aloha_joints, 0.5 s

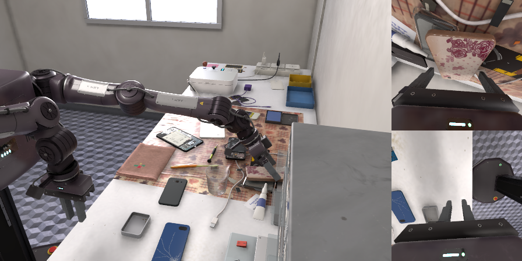R joints 129 33 -113 126 -70 26 91, 371 -100 97, 0 0 -100, -100 -1 0, 24. L joints 88 11 -124 10 -34 26 130, 844 316 35, 65 -5 -76, -16 97 -21, 110. Torso joints 553. Camera 831 -590 670, -24 84 -49, 96 27 -1
[1.528, 0.197, -2.161, 0.167, -0.594, 0.460, 2.262, 1.00, 2.255, 0.573, -1.965, 2.200, -1.229, 0.447, 1.587, 0.22, 0.553]

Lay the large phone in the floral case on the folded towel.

[1.531, 0.212, -2.204, 0.212, -0.555, 0.455, 2.319, 1.00, 2.255, 0.574, -1.964, 2.199, -1.230, 0.448, 1.587, 0.22, 0.552]
